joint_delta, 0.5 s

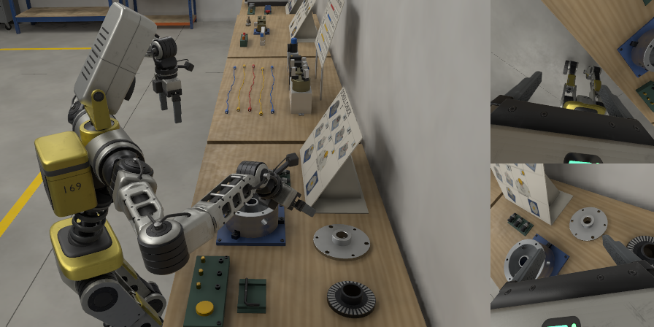R joints 70 100 -64 128 84 -48 21, 427 -351 189, 69 21 -69, 24 -97 -6, 110. L joints 131 50 -94 123 -53 98 -105, 298 167 276, 0 0 -100, 0 -100 0, 110. Torso joints 404. Base. Camera -192 -1266 912, 41 77 -48, 88 -48 -2

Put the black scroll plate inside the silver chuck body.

R452582557499621244663500 L502499501498502502499500 T499 B500500500
